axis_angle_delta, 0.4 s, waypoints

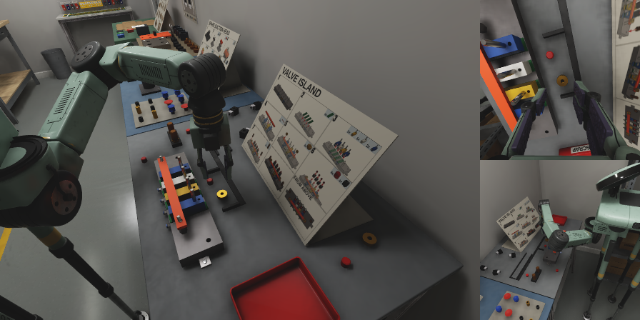R 588 -7 104, -1 1 -100, 97 -26 -1, 46. Base. Camera 481 -460 517, 27 72 -64, 91 -40 -6

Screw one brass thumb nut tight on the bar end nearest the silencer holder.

position: 0.5 -0.2 -7.9; rotation: -0.11 -0.15 -0.98 3.4
